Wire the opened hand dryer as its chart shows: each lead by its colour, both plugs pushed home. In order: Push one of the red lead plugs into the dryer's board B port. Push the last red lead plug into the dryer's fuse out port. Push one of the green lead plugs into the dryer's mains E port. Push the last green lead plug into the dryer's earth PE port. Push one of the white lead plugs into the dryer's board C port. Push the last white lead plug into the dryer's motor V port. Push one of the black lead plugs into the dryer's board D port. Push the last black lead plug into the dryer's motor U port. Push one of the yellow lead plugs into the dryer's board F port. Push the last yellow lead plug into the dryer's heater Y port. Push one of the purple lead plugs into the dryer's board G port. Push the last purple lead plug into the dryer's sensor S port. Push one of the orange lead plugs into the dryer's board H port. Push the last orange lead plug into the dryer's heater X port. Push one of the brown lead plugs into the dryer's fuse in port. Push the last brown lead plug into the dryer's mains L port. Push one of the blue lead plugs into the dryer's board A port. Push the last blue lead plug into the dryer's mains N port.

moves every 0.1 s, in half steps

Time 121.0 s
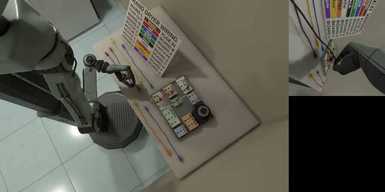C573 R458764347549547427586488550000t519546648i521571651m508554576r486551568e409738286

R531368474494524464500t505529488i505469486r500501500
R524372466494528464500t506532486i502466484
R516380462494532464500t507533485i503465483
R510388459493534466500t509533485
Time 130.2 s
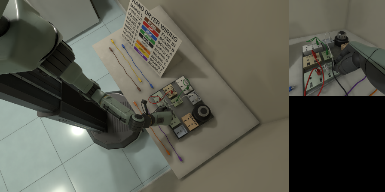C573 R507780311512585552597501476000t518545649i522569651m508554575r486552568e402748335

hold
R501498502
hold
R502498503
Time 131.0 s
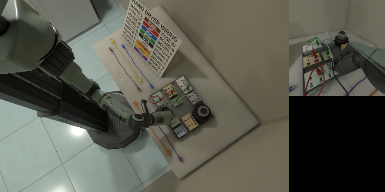C573 R507780311512585552597501476000t518545649i522569651m508554575r486552568e402748335

R501518502
R501520502
R500522504
R503502501500500500500
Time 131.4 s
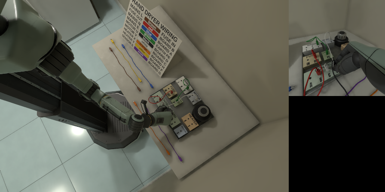C573 R507780311513585552597500476000t519545649i522568651m508554575r486552568e402748335

R501502502501500502500
hold
hold
hold
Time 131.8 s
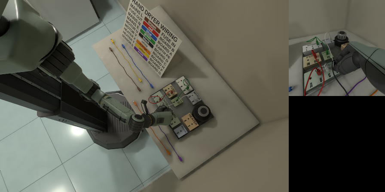C573 R507780311512584552597501476000t518545649i522568651m508554575r486552568e402748335

hold
R501504502t505531487i505470486
Rt502513496i502487496
R500504504499500503500t500499500i500501500
hold
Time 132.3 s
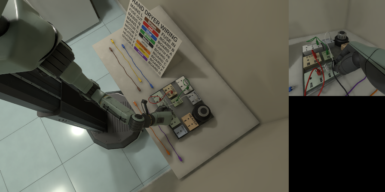C573 R507780311512585552597502476000t517543649i522570651m508554575r486552568e402748335

R501504502500500500500
Rt501500500i500500499
Rt501499500i500502500
Rt501495499i499506499m500500502r500499502
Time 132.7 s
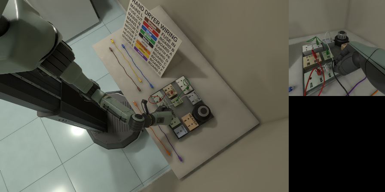C573 R507781311512585552597501476002t518542649i522571651m508554575r486552568e402748335

Rt502492499i499508499m500499506r500498506
Ri499505499m500499509r500499506
Rt501497500i499501500m500499506r500499507
R498500501r500499506
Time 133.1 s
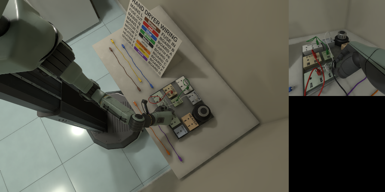C573 R507781311512585552597501476011t519535648i521577650m508552583r487550575e402748335

Rt500501500m500500503r500498505
Rt500501500r500499503
R500498500
R499482494m499500503r500500501
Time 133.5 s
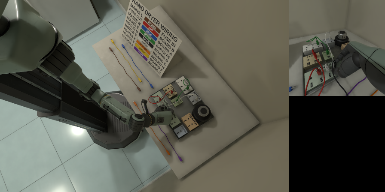C573 R507781311512585552597501476009t519536648i521576650m508552586r487548579e402748335

R498464485
R484466470496504500500m500500503
R464480456491508501500
R436502445489512502500
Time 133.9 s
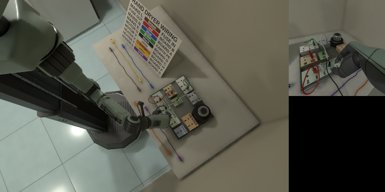C573 R502774303514587548596500472009t519536648i521576650m508552589r487548580e402748335

R412520441485514502500
R402520452487514501500
R403512468490512499500
R408508472492512498500
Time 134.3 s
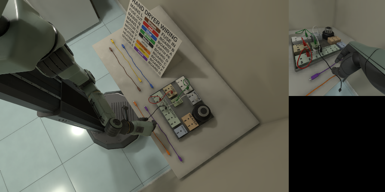C573 R483778294519590539593497463009t519536648i521576650m508552589r487548580e395747348

R415514465494512499500
R423520458497512499500
R432532455500512500500
R447560453507508500500
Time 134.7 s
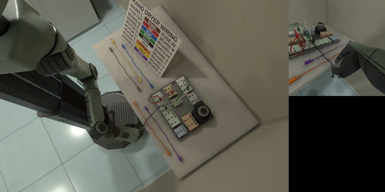C573 R465783284525590536588494453009t519536648i521576650m508552589r487548580e399745357

R461582451513502502500
R470582451515500502500
R477568455513500502500
R489556471508502502500
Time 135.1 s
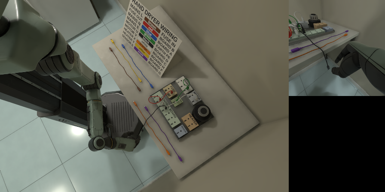C573 R459800275526585545588499452009t519536648i521576650m508552589r487548580e405747346

R497542488506502501500
R501522497
hold
hold
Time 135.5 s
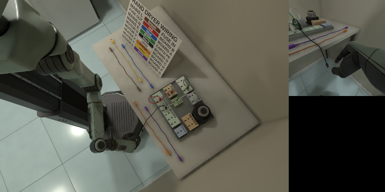C573 R459804274525585547588500452009t519536648i521576650m508552589r487548580e405748343

R503506505497508502500
R508512514496520500500
R515520524496530500500
R519526528494536501500
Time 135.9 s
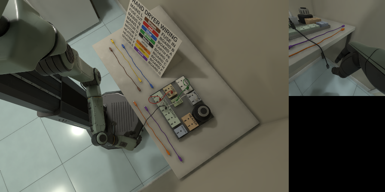C573 R461807276531586541580500441009t519536648i521576650m508552589r487548580e404747351

R522532529491538501500
R522536529491536501500
R520536525493528500500
R517534520496518500500
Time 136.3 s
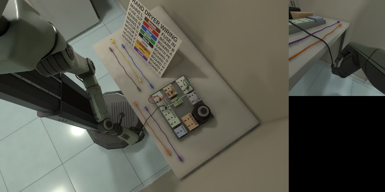C573 R467815282539588527562497422009t519536648i521576650m508552589r487548580e396743364

R513528513497510499500
R510522508t500501500i500499500
R507512503t500504500i500495500
hold
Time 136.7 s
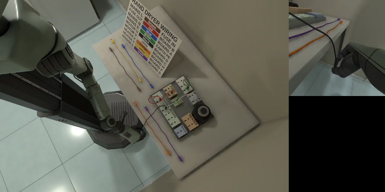C573 R469819284540588526560496420006t519538648i521574650m508552589r487548580e392742364

Rt500504500i501495500
Rt500504500i501495500
Ri501495500
Rt500499500i500499500
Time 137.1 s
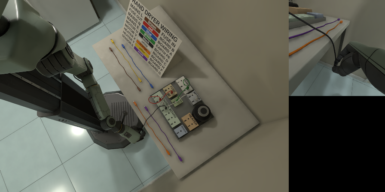C573 R469819284540588525560496420001t519541649i522569651m508552589r487548580e392742364

Rt501511497i501488496m500500499r500500498
Rt503524491i504477490m500500496r500500496
Rt504533486i506469485
Rm500500496r500500496
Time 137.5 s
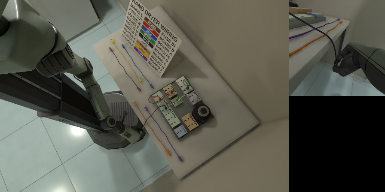C573 R469819284540588525560496420000t518543648i522567650m508552586r487548576e392742364

Rt505532486i505469484m500500496r500500497
Rm500500496r500500497
R500496500t507531487m500500496r500501497
R497482499
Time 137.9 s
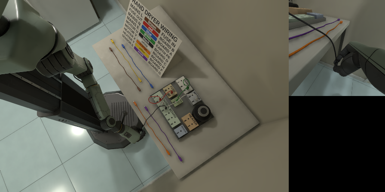C573 R468818284540588525560496420000t516544647i524567650m508553581r487549572e392742364

R496464498498498504500t509531487m500500496r500501497
R496450486490490511500
R498440473483482518500i504469485m500500497r500501497
R504430460477478524500t509531487m500501498
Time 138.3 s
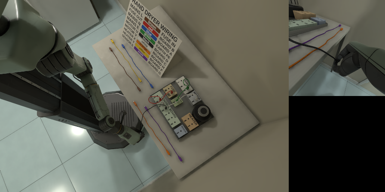C573 R467809280531593521566495425000t516544648i524567650m508553578r487550569e392742364

R511418453475474525500
R520406457479470523500t510531487m500501499r500502499
R534398467485466518500
R551404483492460514500
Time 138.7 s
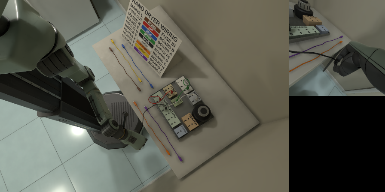C573 R472786271510599510583497445000t517544648i523567650m508554576r486552568e394746353

R566414497497456511500
R578426508502454508500
R583436517506454506500t511531486
R591446522507454503500
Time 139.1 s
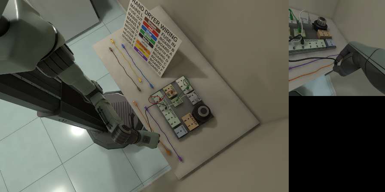C573 R489771273500599512597502476000t518544648i523567650m508554576r486552568e406749332

R598450522508454502500
R601448520510454501500
R600446518510456501500
R598446522510460501500
